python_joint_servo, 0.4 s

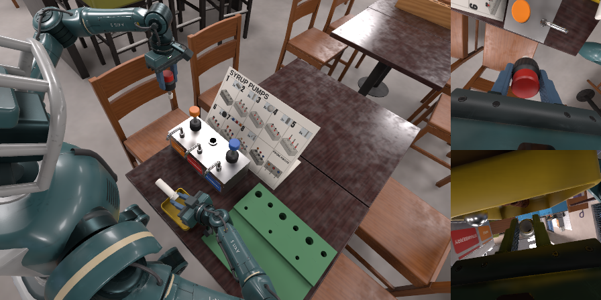R joints 62 60 -104 119 -45 28 -91, 286 -63 47, -13 88 -46, -99 -14 3, 24. L joints 111 39 -93 91 -73 100 148, 480 183 304, 0 0 -100, -100 -10 0, 44. Torso joints 340. Base. Camera 122 -376 850, 45 35 -82, 69 -72 7
right.servo_j([1.075, 1.048, -1.813, 2.070, -0.782, 0.481, -1.582])
right.gripper.move(0.024)
left.servo_j([1.940, 0.677, -1.628, 1.583, -1.275, 1.738, 2.591])
left.gripper.move(0.044)
torso.move(0.340)
base.move(0.000, 0.000, 0.000)

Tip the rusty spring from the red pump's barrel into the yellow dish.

right.servo_j([1.012, 1.041, -1.764, 2.012, -0.615, 0.562, -1.511])
right.gripper.move(0.015)
left.gripper.move(0.034)
